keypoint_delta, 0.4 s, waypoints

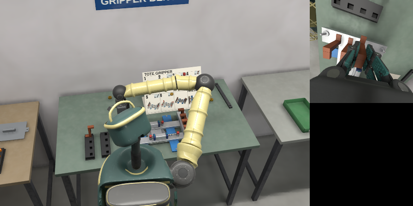R -182 1406 1347, 0 100 1, -18 -1 98, 19. Base. Camera 1568, 1 68 73, 100 -2 0

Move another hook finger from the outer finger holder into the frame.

R525511509500499507504500490 B500500500
